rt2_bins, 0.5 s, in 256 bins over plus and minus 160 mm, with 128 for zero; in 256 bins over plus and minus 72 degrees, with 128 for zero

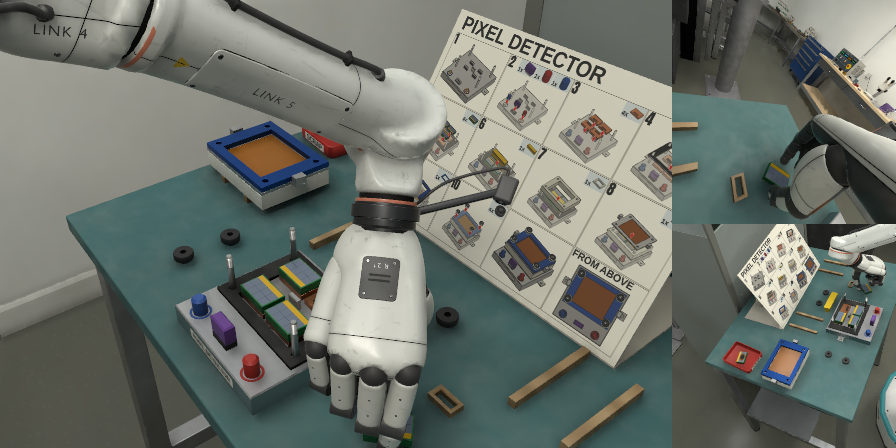R 458 -252 30, 0 0 -100, -87 -50 0, 24, tips 21 35 177, 22 98 178, 9 62 105, -14 57 93, -30 56 84. Base. Camera 68 -517 611, 61 52 -59, 64 -77 -2

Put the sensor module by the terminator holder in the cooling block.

0 127 129 124 128 128 128 212 128 128 128 128 128 128 128 128 128 128 128 128 128 128 128 128 128 128
